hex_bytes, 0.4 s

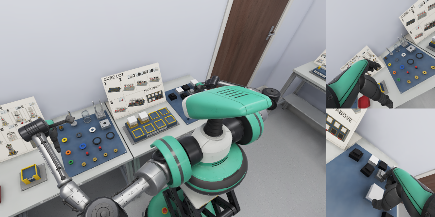R 319 934 1050, 0 100 0, -43 0 90, 39, tips 15 10 124, 15 83 125, 6 44 74, -10 40 66, -22 39 59. L -408 684 449, 0 100 -1, 50 -1 -86, 96, tips 15 12 123, 21 -106 124, 4 -106 125, -13 -107 122, -28 -104 102. Base. Camera 1017, 4 72 69, 100 -6 0

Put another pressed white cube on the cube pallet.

77B7E38D47E9815824999800800800800800800800800800800800800800800800800800800800800800000800800800800800800800800800800800800800800800800800800
